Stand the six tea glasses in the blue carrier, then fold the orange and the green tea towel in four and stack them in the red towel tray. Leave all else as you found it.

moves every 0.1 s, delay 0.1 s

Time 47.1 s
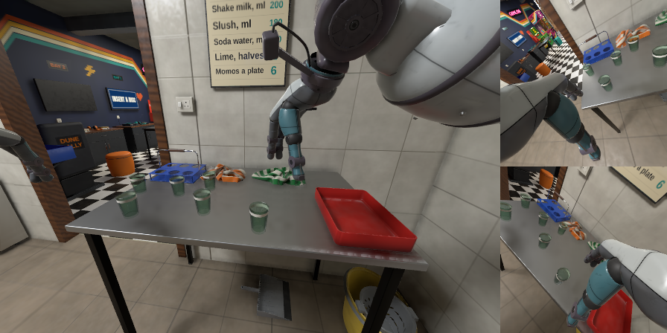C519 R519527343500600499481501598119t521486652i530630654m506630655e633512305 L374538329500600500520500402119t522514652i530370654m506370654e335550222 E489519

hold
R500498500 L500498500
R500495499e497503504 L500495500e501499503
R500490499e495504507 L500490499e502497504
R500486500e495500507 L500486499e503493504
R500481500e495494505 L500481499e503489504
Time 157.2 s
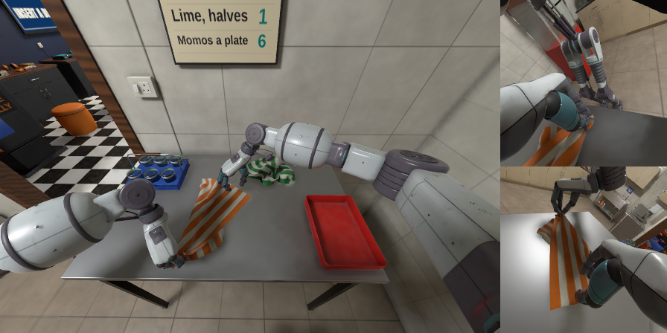C543 R483641374500600501408500460039t521528653i530587655m506587654e599576325 L436649299500600500436500577000t519454654i530438655m505440654e341589250 E500543

R509502495499481499500e490498504
R509503495500481499500e491497505
R509502495500481499500e490497505
R509503494499481499500e490499504
R508501495500483499500e490497504
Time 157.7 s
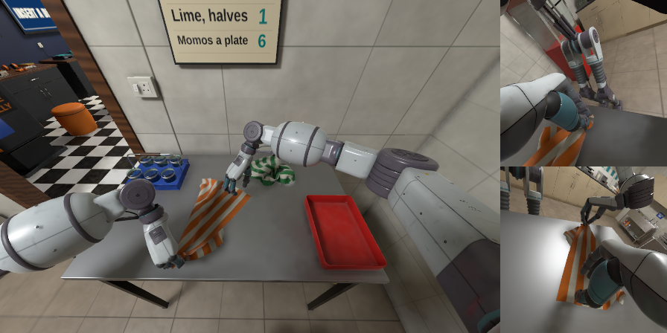C543 R488642370499600500427500431039t521528653i530587655m506587654e595577327 L436649299500600500436500577000t519454654i530438655m505440654e341589250 E500543

R507502496500486499500
R505502497500490499500
hold
R500500500500498499500
hold
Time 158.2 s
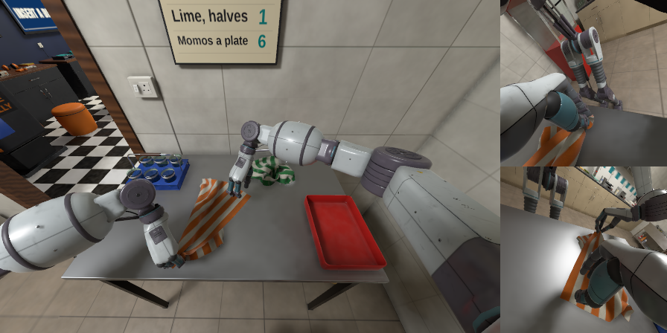C543 R491643369500600500441500419039t521528653i530587655m506587654e592576328 L436649299500600500436500577000t519454654i530438655m505440654e341589250 E500543

R500500500
R500502500
R500509499
R499517498
R499523497
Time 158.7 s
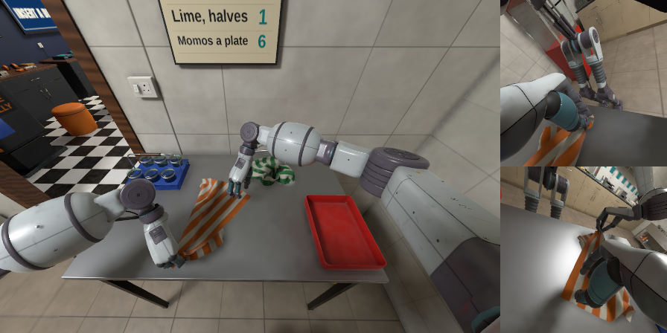C543 R490645369500600500442500419039t521528653i530587655m506587654e591577328 L436649299500600500436500577000t519454654i530438655m505440654e341589250 E500543

R498523498e497509498
R499522499e497508499
R500518500e497507499
R500511500
hold
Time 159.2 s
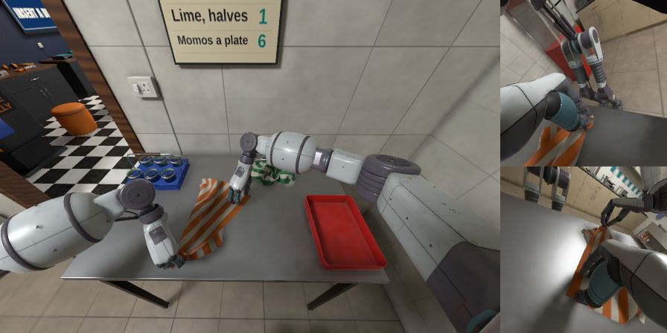C543 R490655368500600500442500419039t521528653i530587654m506587654e589582327 L436649299500600500436500577000t519454654i530438655m505440654e341589250 E500543

R500505500
Rm500501500
hold
R500504500i500501500
R500503501t500502500i500500501m500499500
Rt500505500i500497500m500496500
Ri500496500
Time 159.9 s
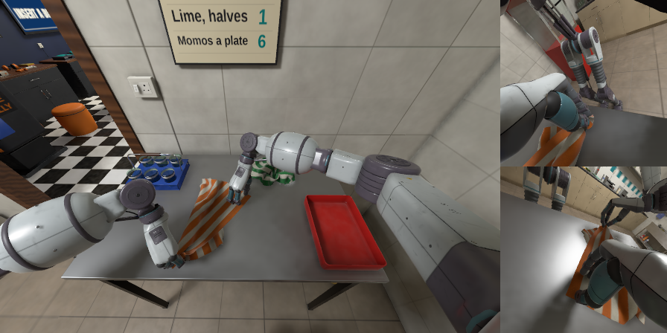C543 R490655368500600500442500419039t521528653i530587654m506587654e589582328 L436649299500600500436500577000t519454654i530438655m505440654e341589250 E500543

Rt500505500i500495500m500496500
Rt500504500m500496500
R501503500t500504500i500499500m500496500
Rt500504500m500496500
Rt500504500i500501500m500496500
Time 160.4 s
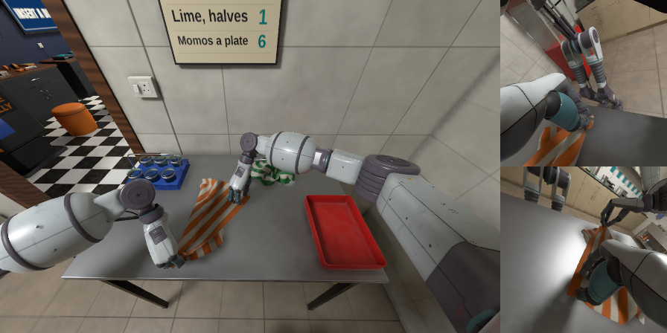C543 R490655368500600500442500419027t521535653i530584655m506580654e589582327 L436649299500600500436500577000t519454654i530438655m505440654e341589250 E500543

R501503501t500504500m500496500
Rt500505500m500496500
Rt500505500m500495500
Rt500505500m500495500
Rt500505500m500495500
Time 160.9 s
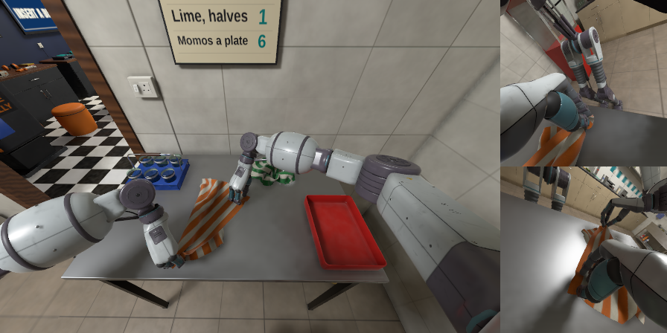C543 R490655368500600500442500419020t521539654i530586655m506575654e589582327 L436649299500600500436500577000t519454654i530438655m505440654e341589250 E500543

Rt500506500m500495500
Rt500506499m500495500
Rt500507499m500495500
Rt500507499m500495500
Rm500495500
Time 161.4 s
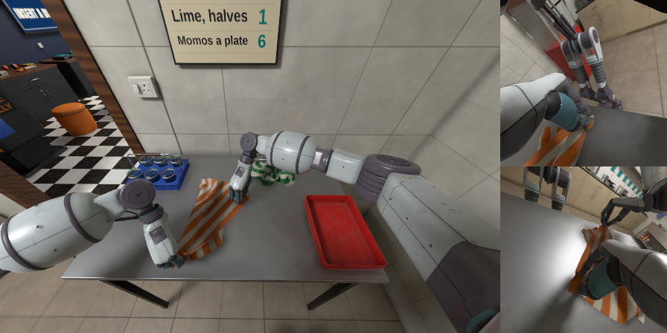C543 R490655368500600500442500419011t521545654i530586655m506567654e589582327 L436649299500600500436500577000t519454654i530438655m505440654e341589250 E500543

Rt500505500m500495500
Rt500505500
Rt500505500
Ri500499500
Rt501514495i500491498m501496498
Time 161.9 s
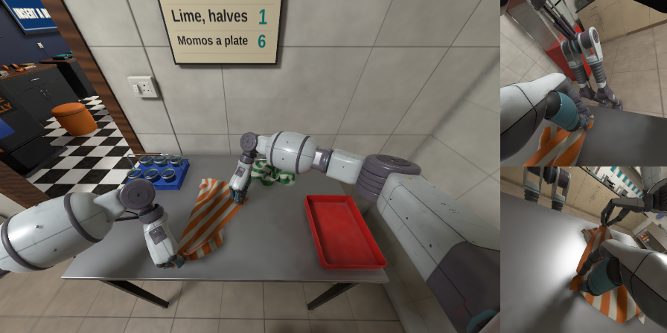C543 R490655368500600500442500419003t521550654i530586655m506561655e589582327 L436649299500600500436500577000t519454654i530438655m505440654e341589250 E500543

Rt503526489i500483495m501492495
Rt504533484i500478493m501489494
Rt503525487i499485495
hold
hold
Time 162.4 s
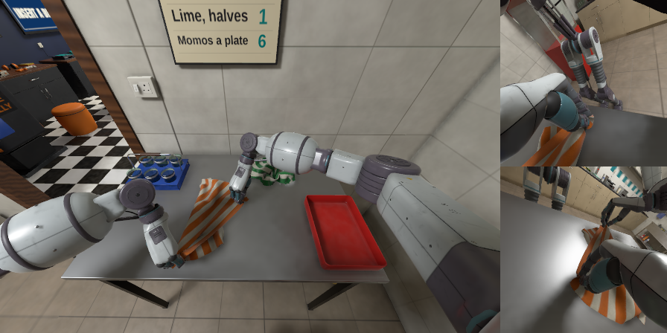C543 R490655368500600500442500419000t523563650i530578653m506554651e589582327 L436649299500600500436500577000t519454654i530438655m505440654e341589250 E500543

hold
Rt502520490
R500496500i500485495 L500496501
R501485500500501500500 L500485502
R503472502500502500500 L499473505500499500500
R507461502500504500500e514481501 L498465510500497500500
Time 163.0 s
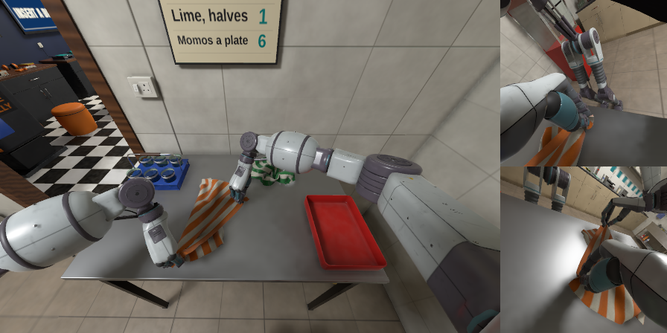C543 R490653368500600500441500419000t523565649i530579653m506554651e590581327 L436646299500600500436500577000t519454654i530438655m505440654e341588250 E500543

R510457502500507500500e519478500 L497461517500496500500
R514454504500510500500e524477497 L496459524500495500500
R518455505499511500500e525479495 L496458530500494500500
R519454506499512500500t503515492i499485495m500501499e526479494 L496458532499494500500
R519454506500512500500e525479493 L496458533499494500500
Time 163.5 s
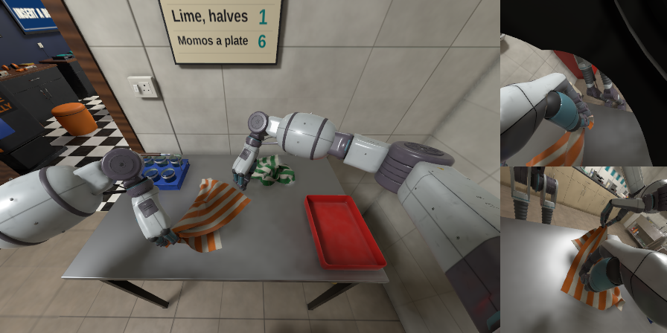C543 R496631370500600501431501428000t522568648i531578653m506553650e600570327 L434626309500600500430500572000t519454654i530438655m505440654e340584256 E500543

R518455505500513501500m500501499e525480492 L496460534500493500500
R518455505500513501500t502509495i499488497m500502501e524479491 L497460536500493501500
R518459504499513500500t501502498i499493498m500504502e522480491 L498462537500493501500
R517459504499514500500t500495501i500498500m499506504e521480491 L499463539500493500500
R517462503499514500500t499488503i500503501m499508504e521482490 L499464540500493500500
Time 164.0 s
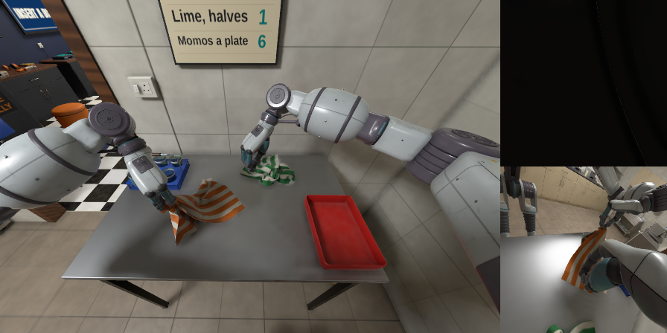C543 R506605373500600500415501447000t523567648i531579654m507554650e615557322 L432602329500600500421500562000t519454654i530438655m505440654e346582273 E500543

R517462503500514500500t498486504i500505502m499509505e521482489 L500466541500493501500e514491532
R516463503500515501500i500504501e520482488 L501467542501492501500e511479531
R515466503500515501500 L502469543501492501500e511477530
R515469502500515500500t498490502i500497500m500503501 L503470544501492500500e516483531
R514471502500515500500t498495502i500494500 L505474544501492500500e517483530
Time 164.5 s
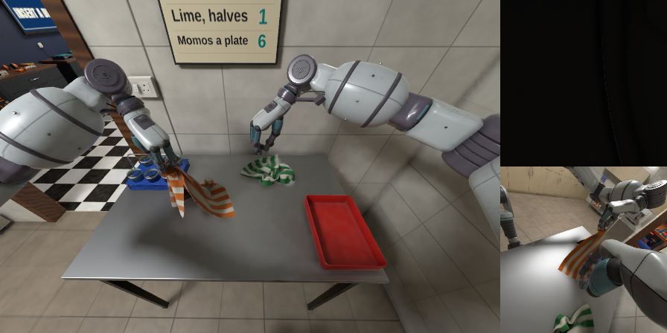C543 R514587374500600500405500469000t522555651i531583655m506562654e624550317 L432586349500600499414500552000t519454654i530438655m505440654e352575286 E500543

R513473503500515500500i499493500m500501500 L505475545501492500500e514476528
R512478502500514501500i499493500 L504480540501493501500e514479524
R509484500500511500500t500501500i500493500 L503485531501494500500e513488519
R506488501500507500500i500493499 L502490520501496500500
R501497499500503500500t500501500i500492499 L501497509
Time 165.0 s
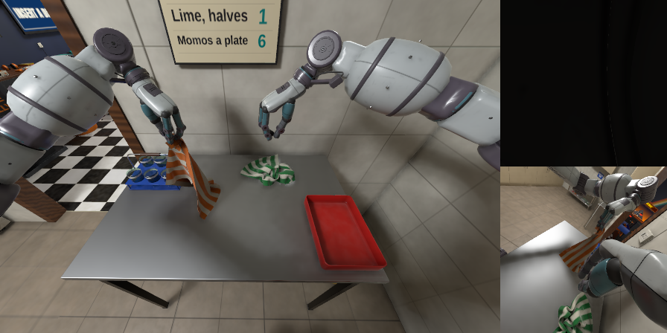C543 R520574375500600500400500494000t520550653i530574656m506564655e631543311 L434574369500600499409501541000t519454654i530438655m505440654e360566299 E500543

R499499500i500493499
Rt501499500i500497500
Rt502510496i499494497m501497498 L500500500501500500500
Rt503522491i499487494m501493496 L500500500
Rt504529488i499483492m501491495
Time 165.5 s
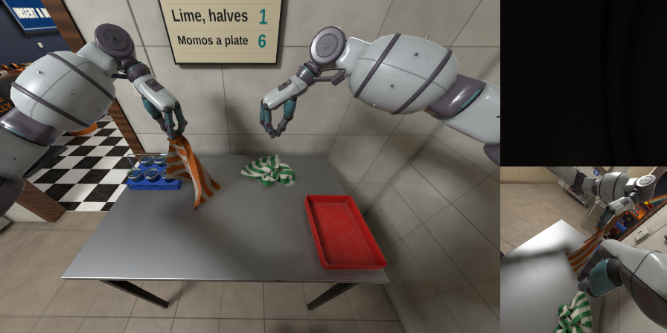C543 R521574375500600500400500497000t521551653i530566654m506564654e632542310 L435574372500600500408500539000t519454654i530438655m505440654e362565301 E500543

Rt503519492i500488495m500494497
R500500500t502511496i500493497m500497499
Rt501503498i500498499m500499500
Rt500497500i500502500m500501501
hold
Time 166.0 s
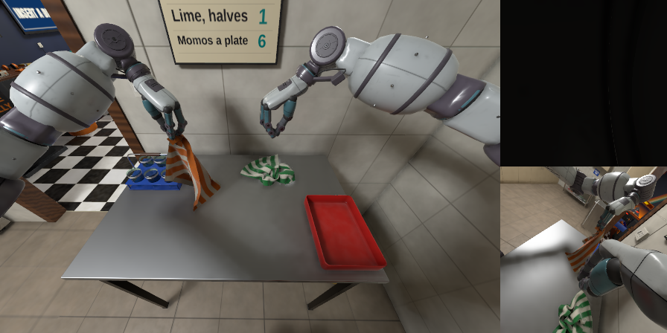C543 R521574375500600500400500497000t521554652i530566654m506562654e632542310 L434574372500600500408500539000t519454654i530438655m505440654e361565301 E500543

hold
hold
Rt500502500i500498500
Rt501514495i499490497m500495498
Rt503525489i499483493m501492495
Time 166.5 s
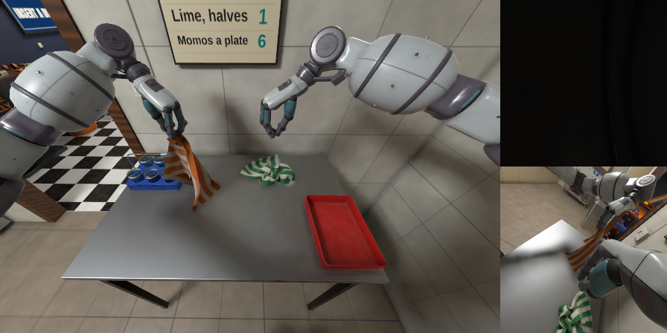C543 R521573375500600500400500497000t521552652i531568654m506563654e632542310 L434574372500600500408500539000t519454654i530438655m505440654e361565301 E500543

Rt502523490
Rt501514494i499491496m500496498
Rt500506497i499496498m500499499
Rt499499499i499501500m499501500
Rt499496501i500502501m500502501
Rt499496501i500502501
R507504498500501500500t499494501i500504501m500505501 L503492498
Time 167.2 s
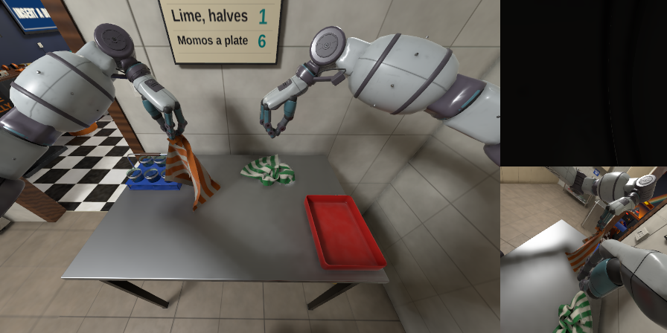C543 R521573375500600500400500497000t520553651i531567654m505563653e632542310 L434574372500600500408500539000t519454654i530438655m505440654e361565301 E500543

R517509496500502500500t499485502i500512501m500510501 L506480496
R529516493500504500500t500478501i500519500m500522501 L512466493
R538521491500505500500t501480501i500517500m500518500 L518457490e502472509
R544524490500506500500t501488500i499510500m500514500e530508467 L524455488e503466509
R545524489500506500500e530506465 L527455487e508471512
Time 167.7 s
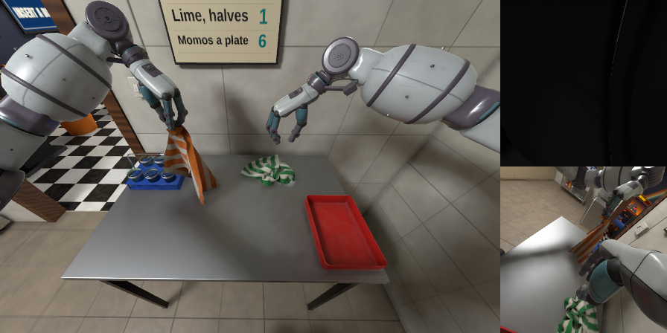C543 R531579372500600500400500502032t520531653i531585655m505582655e640545302 L439561369500600500408500539000t519454654i530438655m505440654e363559304 E500543

R543524489500506500500t500499500e528506464 L533460487e515480516
R543526490499505500500e526508465 L537465487e518484518
R542524491500505500500t501501500i500499499e523506465 L542469487
R541523491500505500500e521505466 L545474487
R534519491500505500500 L548478486
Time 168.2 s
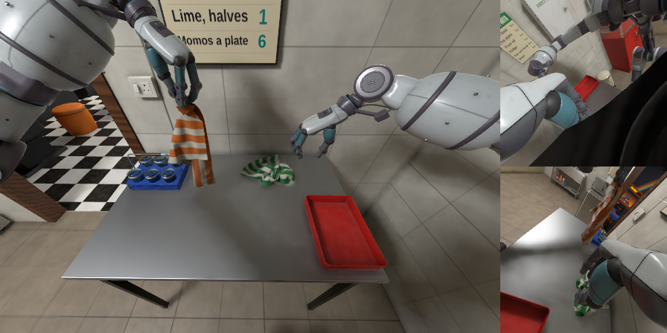C543 R554592368500600500401500512041t520527653i530588655m505588655e654549284 L456541363500600500408500539000t519454654i530438655m505440654e370548312 E500543

R525513494500504500500 L549481486
R514507497 L550485487
L550489488e528489518
R500501500 L551493489e528490517
L552496489e530492517
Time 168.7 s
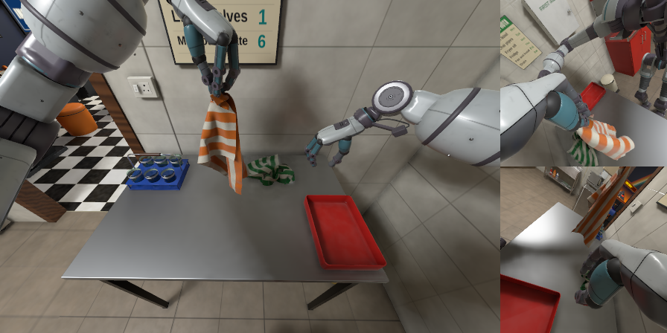C543 R565598365500600500401500517040t521528653i530588654m505588655e659550275 L482532356500600500408500539000t519454654i530438655m505440654e384542323 E500543

L552499489e531495517
L551500489e531495515
L542501491
L531500493
L517501496
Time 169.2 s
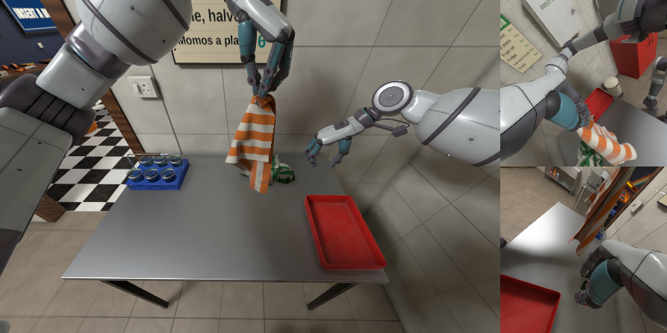C543 R565598365500600500401500517040t521528653i530588654m505588655e659550274 L508531350499600500408500539000t519454654i530438655m505440654e400538331 E500543

L506500499
hold
hold
hold
hold
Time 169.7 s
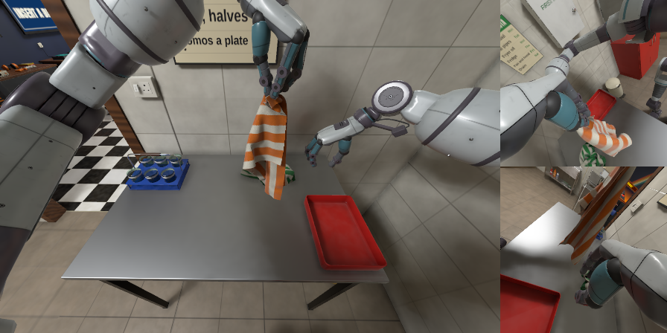C543 R565598365500600500401500517040t521528653i530588654m505588655e660550275 L513531350500600500408500539000t519454654i530438655m505440654e404538332 E500543

hold
hold
hold
hold
hold
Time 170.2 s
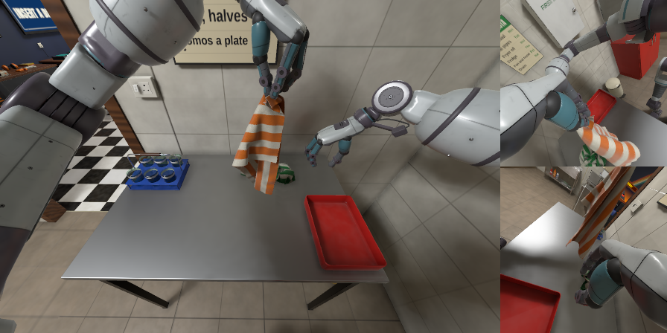C543 R565598365500600500401500517040t521528653i530588654m505588655e659550275 L513531350500600500408500539000t519454654i530438655m505440654e403538332 E500543

hold
hold
hold
hold
hold
